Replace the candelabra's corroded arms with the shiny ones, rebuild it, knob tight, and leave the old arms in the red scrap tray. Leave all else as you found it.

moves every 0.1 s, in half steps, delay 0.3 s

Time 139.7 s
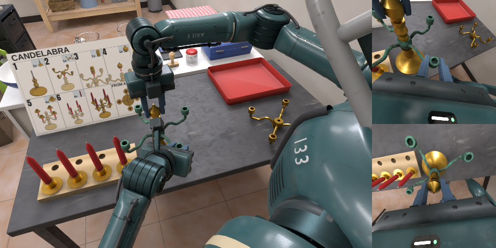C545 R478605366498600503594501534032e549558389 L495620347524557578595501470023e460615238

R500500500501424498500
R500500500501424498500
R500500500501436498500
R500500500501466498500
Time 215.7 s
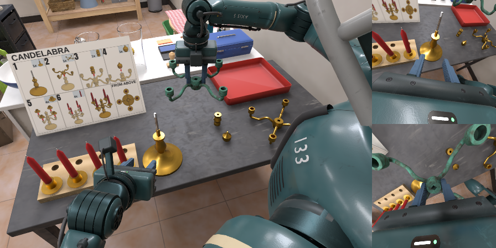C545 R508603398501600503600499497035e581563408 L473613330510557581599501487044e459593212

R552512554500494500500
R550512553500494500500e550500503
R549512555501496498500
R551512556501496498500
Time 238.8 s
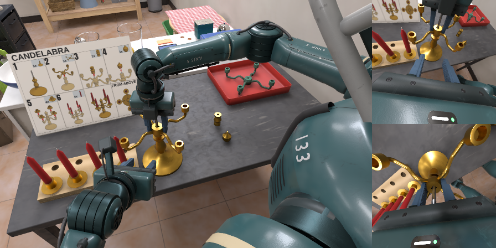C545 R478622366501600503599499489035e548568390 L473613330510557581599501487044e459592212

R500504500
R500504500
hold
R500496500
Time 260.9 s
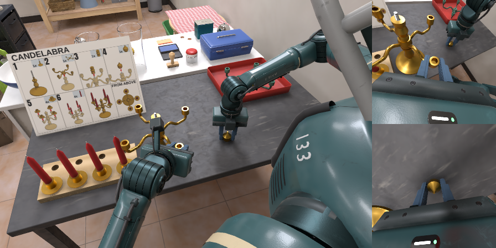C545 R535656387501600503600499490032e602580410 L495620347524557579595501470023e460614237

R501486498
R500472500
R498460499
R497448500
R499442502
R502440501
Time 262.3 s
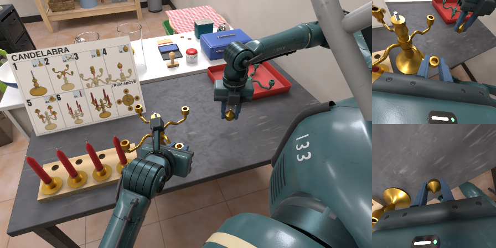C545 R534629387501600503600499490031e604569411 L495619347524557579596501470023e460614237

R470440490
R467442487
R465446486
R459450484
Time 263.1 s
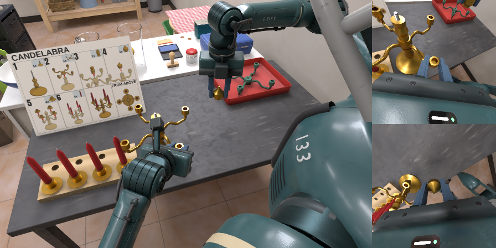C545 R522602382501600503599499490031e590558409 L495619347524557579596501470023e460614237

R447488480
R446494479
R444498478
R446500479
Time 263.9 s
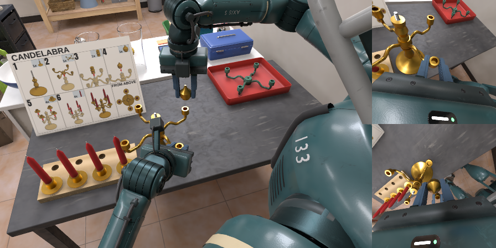C545 R498596373502600503599499490031e566552400 L495619347524557579595501470023e460615238

R447500480
R456504482
R467510487
R482514494
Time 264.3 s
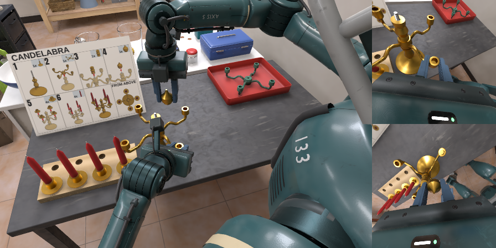C545 R486596369502600503599499490031e555552393 L495620347524557579595501470023e460615238

R494518498
R500518500
R500514500
R500510500
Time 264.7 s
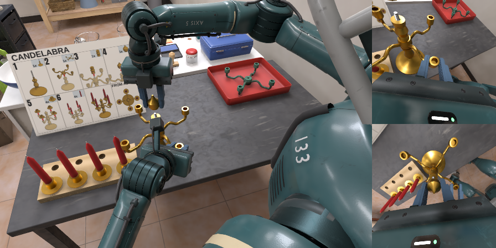C545 R479598366501600503599499490031e548553388 L495619347524557579595501470023e460615238

R500506500
hold
hold
hold
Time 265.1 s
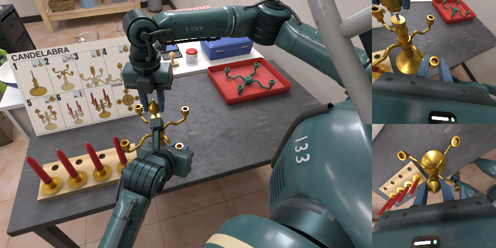C545 R479601366501600503599499490031e548555388 L495620347524557579595501470023e460615237

hold
R500500500
R500502503
R500504503
R499506502
R500506500
R500506500
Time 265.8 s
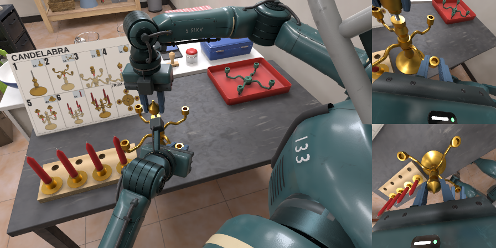C545 R479602366501600503599499490031e548555389 L495620347524557579595501470023e460615238

R500506500
R500508500
R500508500
R500506500
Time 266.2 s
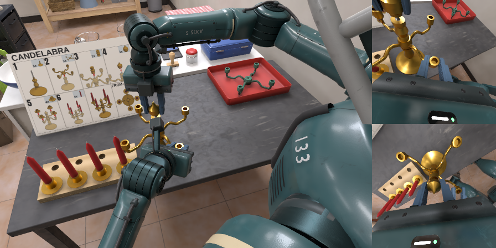C545 R478603366501600503599499490031e548556389 L495620347524557579595501470023e460615238

R500500500
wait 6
R502500501500504500500
R502500501500510500500
R502502501500518500500
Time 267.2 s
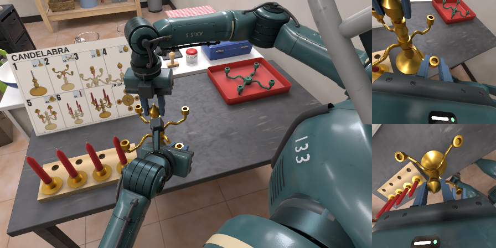C545 R478605366501600503599499490031e548557389 L495620347524557579595501470023e460615237

R502502501500526500500
R502502501500530500500
R502502501500534500500
R502504501500536500500
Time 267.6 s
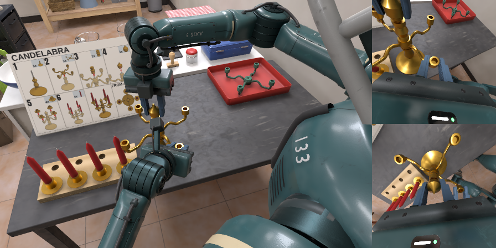C545 R478605366501600503598499482031e548557389 L495620347524557579595501470023e460615238

R502502501500538500500
R502502501500538500500
R502504501500538500500
R502504501500536500500
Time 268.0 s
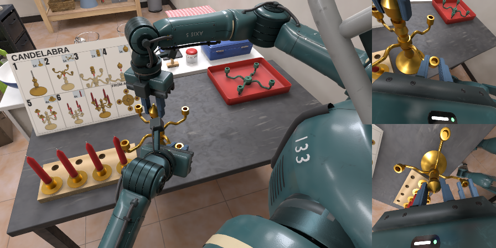C545 R479605366502600502591499459031e549556389 L495620347524557579595501470023e460615238

R502502501500536500500
R502502501500538500500
R502504501500538500500
R502504501500536500500
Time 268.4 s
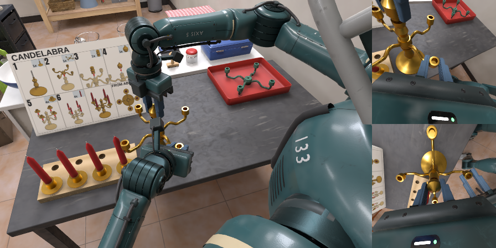C545 R479605365503600501574499432031e549556389 L495620347524557579595501470023e460615238

R502502501500536500500
R502502501500536500500
R502502501501538498500
R502504501501536498500
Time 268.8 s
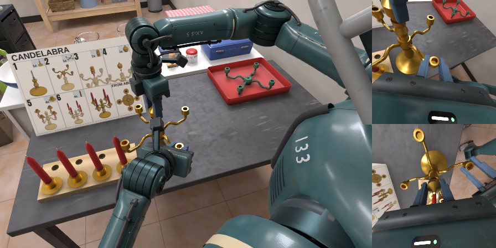C545 R479605365503600500552499415031e549556389 L495620347524557579595501470023e460615238

R502502501500534500500
R502502501500530500500
R502502501500526500500
R502502501501520498500
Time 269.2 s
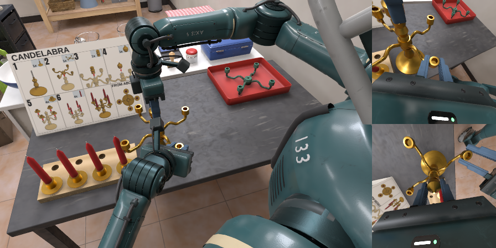C545 R479605365503600500527499404031e549555389 L495620347524557579595501470023e460615238

R502502501501514498500
R502502501500508500500
hold
hold
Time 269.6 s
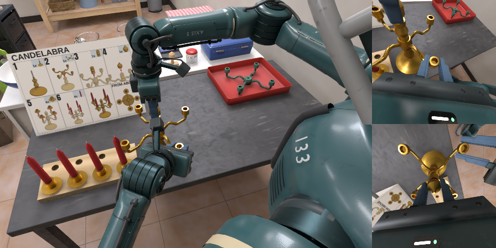C545 R478605364503600499510499401031e549555389 L495620347524557579595501470023e460615238

R500500500
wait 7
R500500500500500500515
R500500500500500500508
hold
hold
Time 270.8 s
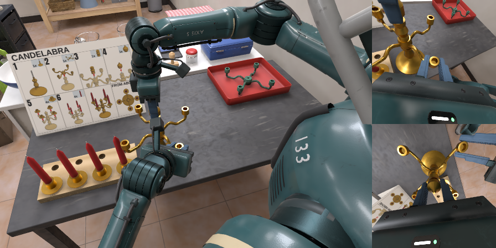C545 R478605364503600499507499400031e549555389 L495619347524557579595501470023e460615238

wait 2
R500502497501500498500
hold
R500502500
hold
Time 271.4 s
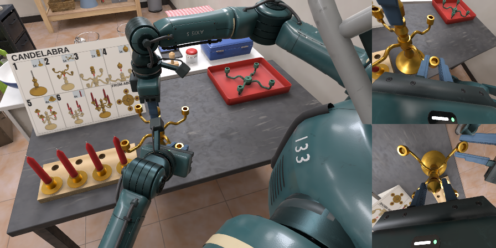C545 R478605364503600499507499400039e549555389 L495619347524557579595501470023e460615237

hold
R500500500500500500495
hold
R500500500502500501495
hold
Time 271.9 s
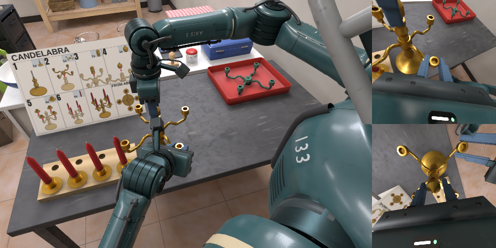C545 R478605364503600500507500400039e549555389 L495619347524557579596501470023e460615237

R500500497500500500495
hold
R500500500
hold
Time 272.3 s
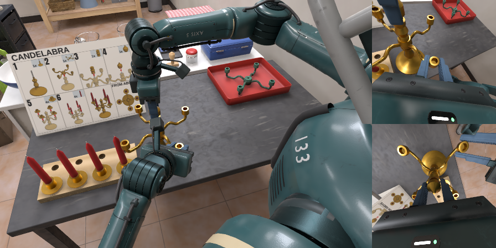C545 R478605364503600500507500400032e549555389 L495619347524557579596501470023e460615237

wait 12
R500500500500504500500
R500500500500516500500
R500500500500526500500
R500500500500530500500
R500500500500530500500
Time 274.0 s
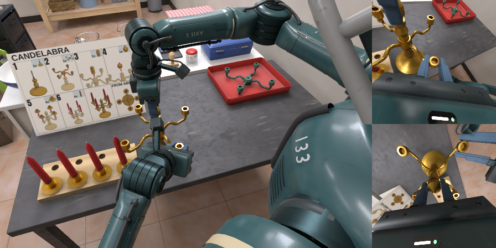C545 R478605364503600500504500400032e549555389 L495619347524557579596501470023e460615237

R500500500500530500500
R500500500500530500500
R500500500500530500500
R500500500500530500500
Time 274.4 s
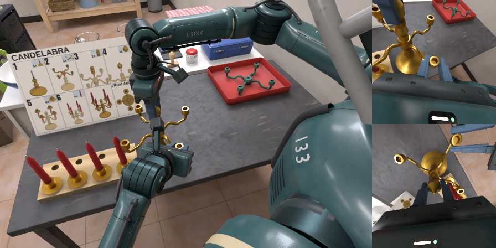C545 R478605364503600500481500402032e549554389 L495619347524557579595501470023e460615238

R500500500500530500500
R500500500500530500500
R500500500500530500500
R500500500500530500500
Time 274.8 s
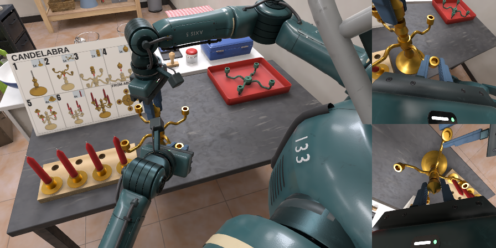C545 R478605364503600499459500409032e549554388 L495619347524557579595501470023e460615238

R500500500500530500500
R500500500500530500500
R500500500500530500500
R500500500500530500500
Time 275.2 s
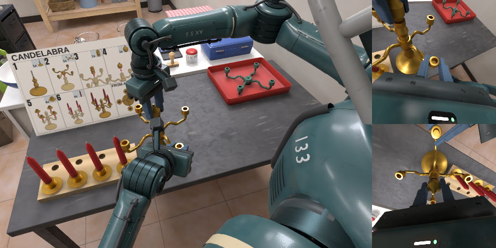C545 R478605364503600498439500421032e549553388 L495619347524557579595501470023e460615238

R500500500500530500500
R500500500502526501500
R500500500502516501500
hold
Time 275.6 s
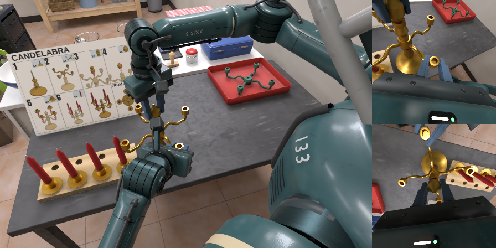C545 R477605364502600498423500437032e549553388 L495619347524557579595501470023e460615238

hold
R500500500500506500500
R500500500500530500500
R500500500500552500500
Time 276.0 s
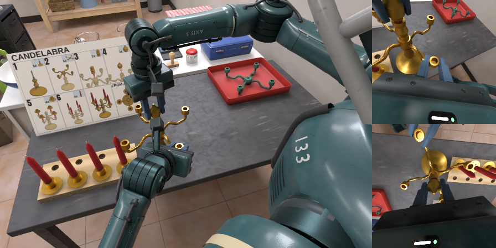C545 R477605364501600498417500445032e549553388 L495619347524557579595501470023e460615238

R500500500500560500500
R500500500500560500500
R500500500500560500500
R500500500500562500500
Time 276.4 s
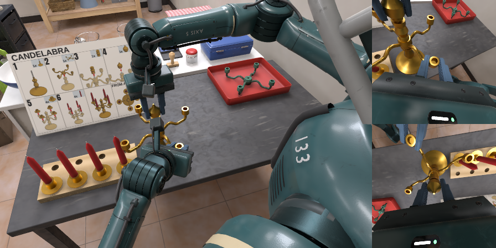C545 R477605364501600498407500464032e549552388 L495619347524557579595501470023e460615238

R500500500500562500500
R500500500500560500500
R500500500502560501500
R500500500502560501500
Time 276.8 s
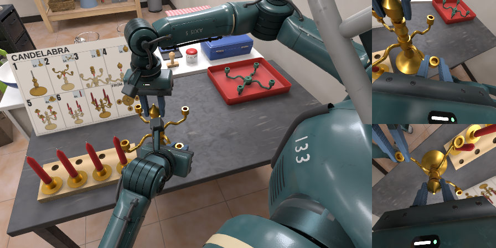C545 R476605365500600498401500515032e549551388 L495619347524557579595501470023e460615238

R500500500500560500500
R500500500499554502500
R500500500499530502500
R500500500500510500500
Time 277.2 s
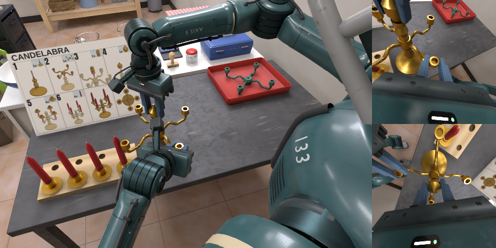C545 R476605365499600499418500557032e549550387 L495619347524557579595501470023e460615238

hold
hold
R500500500500500500517
hold
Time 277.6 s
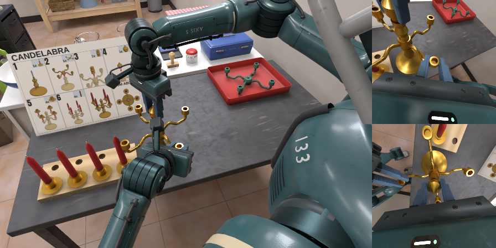C545 R476605365498600499431500573032e549549387 L495619347524557579595501470023e460615237

hold
hold
hold
hold
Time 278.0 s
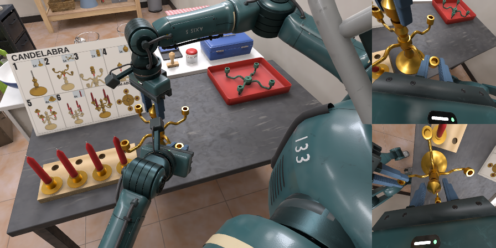C545 R476605365498600499431500573047e549549387 L495619347524557579595501470023e460615237

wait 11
R500500500500492500500
R500500500500470500500
R500500500500448500500
R500500500500440500500
R502500501500438500500
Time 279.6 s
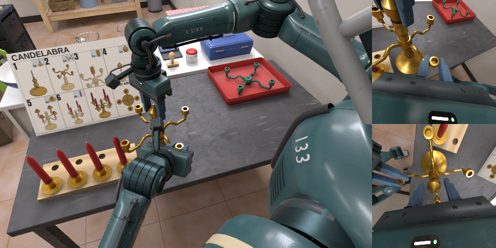C545 R476605365498600499427500569049e549549387 L495619347524557579595501470023e460615237

R502500501500440500500
R500500500500440500500
R498500499500440500500
R500500500500440500500
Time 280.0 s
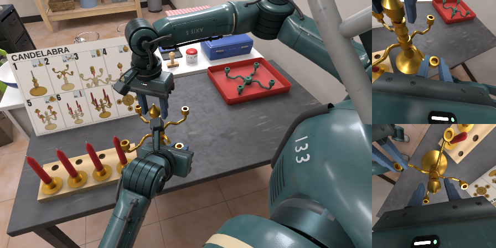C545 R477605365499600498405500530049e549551388 L495619347524557579595501470023e460615238

R500500500500438500500
R500500500500438500500
R500500500500440500500
R500500500500440500500
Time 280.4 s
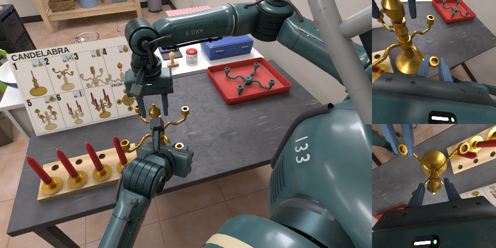C545 R477605364500600497401500484049e549552388 L495619347524557579595501470023e460615237

R500500500500440500500
R500500500501440498500
R500500500501440498500
R498500499500440500500
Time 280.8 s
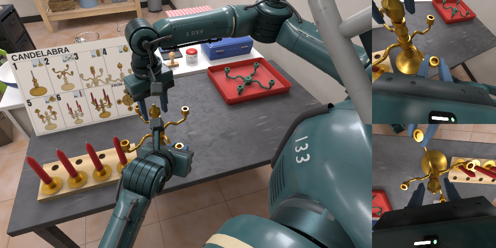C545 R477605364501600498419500441049e549553388 L495619347524557579596501470023e460615237

R500500500498440499500
R500500500498438499500
R499500502500438500500
R499500502500440500500
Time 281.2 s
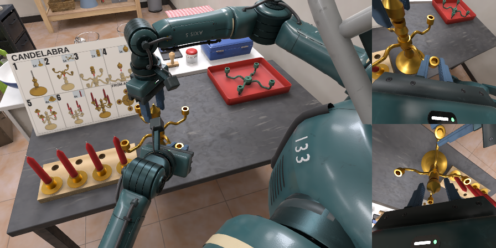C545 R478605364503600499454500411049e548554388 L495619347524557579595501470023e460615238

R500500500500440500500
R500500500500440500500
R502500501500440500500
R502500501500440500500
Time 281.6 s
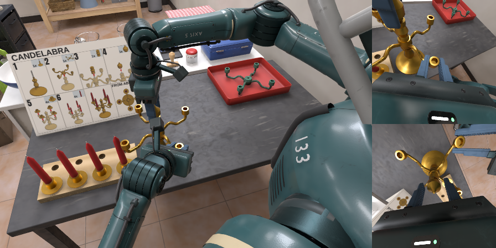C545 R478605364504600500499500400049e548555388 L495619347524557579595501470023e460615237

R500500500500440500500
R500502500500438500500
R500502500498446499500
R501500498498470499500
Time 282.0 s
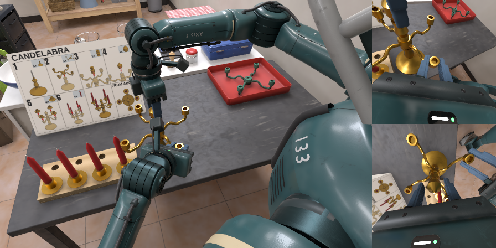C545 R479605365503600502543500410049e548556389 L495619347524557579595501470023e460615237

R500498497
hold
hold
hold
